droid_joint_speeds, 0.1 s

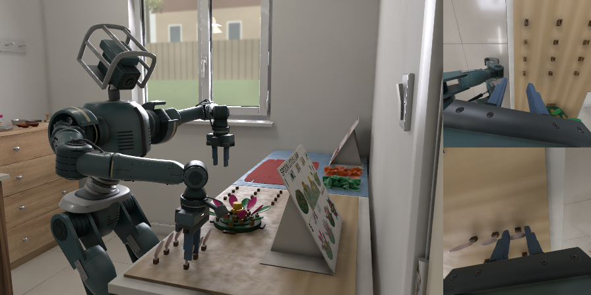R joints 85 42 -93 74 -90 87 -157, 540 -279 58, -7 -1 -100, 16 -99 0, 31. L joints 131 82 -123 136 -81 92 138, 300 310 158, 0 0 -100, 100 -7 0, 41. Torso joints 329. Base. Camera 1065 -1068 496, -48 86 -17, 88 48 0

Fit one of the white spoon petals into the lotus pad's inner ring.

[0.05, 0.01, 0.02, 0.03, 0.02, 0.06, 0.01, 0.76, 0.00, 0.01, 0.00, 0.00, 0.00, 0.00, 0.00, 0.63, 0.000, 0.000, 0.000, 0.00]
